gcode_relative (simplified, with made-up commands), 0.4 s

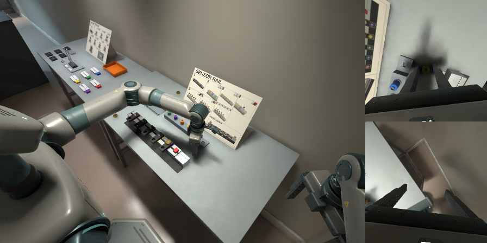R 525 -499 244, 0 0 -100, -65 -76 0, 128. L 619 -20 16, 0 0 -100, -88 -48 0, 46. Base. Camera 174 -387 814, 48 51 -71, 71 -70 -1

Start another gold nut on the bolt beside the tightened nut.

T2 G91 G1 X-0.6 Y0.7 Z-1.0 A0.0 B0.0 C0.0 S6.2
